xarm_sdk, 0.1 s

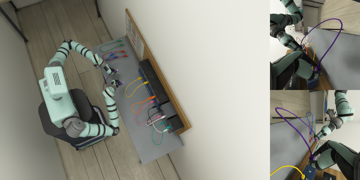R 468 4 1034, 71 -5 -71, 7 100 0, 2, tips 13 29 104, 13 51 105, 5 38 53. L 476 141 996, 69 -1 -73, 1 100 0, 3, tips 12 -28 104, 13 -50 105, 5 -38 53. Base. Camera 287 -607 2576, 16 31 -94, 91 -42 2
right.set_servo_cartesian([468.3, 3.8, 1034.0, -179.9, 45.1, 176.1])
right.set_gripper_position(25)
right.move_thumb(12.9, 29.3, 104.0)
right.move_index(13.1, 50.5, 105.2)
right.move_middle(5.5, 38.1, 52.7)
left.set_servo_cartesian([475.9, 140.6, 995.8, 180.0, 43.3, 179.5])
left.set_gripper_position(31)
left.move_thumb(12.5, -28.3, 104.2)
left.move_index(13.1, -49.8, 105.1)
left.move_middle(5.4, -37.9, 52.8)
base.move(0.0, 0.0, 0.0)

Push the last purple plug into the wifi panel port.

right.set_servo_cartesian([467.3, -43.7, 1061.4, -179.9, 45.0, 173.4])
right.set_gripper_position(0)
right.move_thumb(16.0, 53.9, 92.9)
right.move_index(18.0, 25.6, 93.1)
right.move_middle(5.5, 38.2, 52.7)
left.set_servo_cartesian([468.6, 89.6, 1011.4, 180.0, 41.4, 179.2])
left.set_gripper_position(0)
left.move_thumb(13.5, -39.8, 100.2)
left.move_index(15.0, -37.8, 101.1)
left.move_middle(5.3, -38.0, 52.7)
base.move(0.2, 0.0, 0.0)
